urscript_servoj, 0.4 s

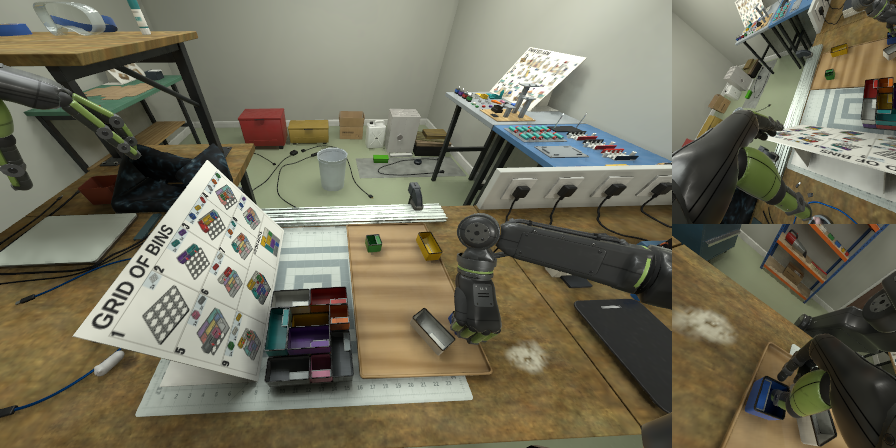R joints 81 64 -96 114 111 -100 -125, 284 -292 43, 0 0 -100, -100 7 0, 4, tips 15 33 125, 16 60 126, 6 44 74, -10 40 66, -21 39 59. L joints 95 68 -43 96 108 -104 -8, 397 336 387, 0 0 -100, -69 72 0, 96, tips 15 12 123, 21 -106 124, 4 -106 125, -13 -107 122, -28 -104 102. Torso joints 469. Base. Camera 105 -3 542, 72 -3 -69, -4 -100 0
servoj([1.4056, 1.1199, -1.6700, 1.9957, 1.9290, -1.7527, -2.1799]) # right
rq_move(244) # right
set_thumb([0.015, 0.033, 0.125]) # right
set_index([0.016, 0.060, 0.126]) # right
set_middle([0.006, 0.044, 0.074]) # right
set_ring([-0.010, 0.040, 0.066]) # right
set_little([-0.021, 0.039, 0.059]) # right
servoj([1.6658, 1.1797, -0.7562, 1.6724, 1.8844, -1.8230, -0.1336]) # left
rq_move(0) # left
set_thumb([0.015, 0.012, 0.123]) # left
set_index([0.021, -0.106, 0.124]) # left
set_middle([0.004, -0.106, 0.125]) # left
set_ring([-0.013, -0.107, 0.122]) # left
set_little([-0.028, -0.104, 0.102]) # left
set_torso([0.469])
set_base([0.000, 0.000, 0.0000])

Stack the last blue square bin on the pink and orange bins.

rq_move(255) # right
set_thumb([0.015, 0.039, 0.125]) # right
set_index([0.016, 0.053, 0.126]) # right
set_base([0.000, 0.000, -0.0002])
